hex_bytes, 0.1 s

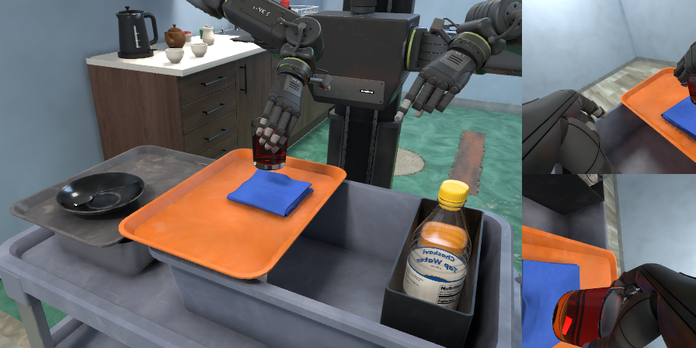R 19 275 724, -50 86 -4, 11 1 -99, 59, tips 13 4 105, 17 76 105, 3 76 105, -10 74 102, -23 75 91. L 245 207 655, -37 92 8, 61 18 77, 60, tips 13 10 103, 13 -87 104, 5 -37 62, -8 -34 56, -18 -32 50. Camera 1291, 0 43 90, 100 0 0

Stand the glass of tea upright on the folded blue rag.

85683083580080080072880080080080080080080080080080080080080080080080080080080080080041F800800800800800800800800800800800800800800800
